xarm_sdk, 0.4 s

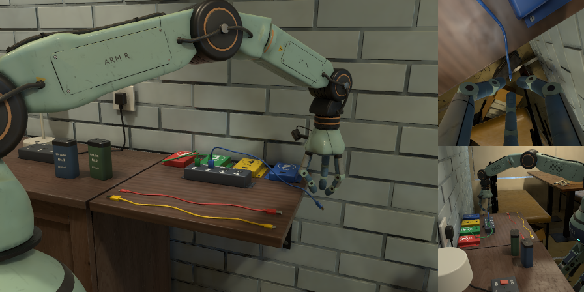R 487 -459 823, 0 -1 -100, 37 -93 1, 22, tips 0 -19 146, 17 9 146, -16 9 147. Base. Camera -418 -411 1159, 94 22 -26, 23 -97 1
arm.set_servo_cartesian([487.1, -459.1, 823.3, 179.5, 0.0, 21.4])
arm.set_gripper_position(131)
arm.move_thumb(0.0, -18.7, 146.5)
arm.move_index(16.8, 9.4, 146.4)
arm.move_middle(-16.4, 9.5, 147.0)
base.move(0.0, 0.0, 0.0)

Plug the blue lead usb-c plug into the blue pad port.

arm.set_servo_cartesian([486.9, -458.7, 823.3, 180.0, 0.2, 27.1])
arm.set_gripper_position(132)
arm.move_index(17.0, 9.4, 146.3)
arm.move_middle(-16.5, 9.6, 146.9)
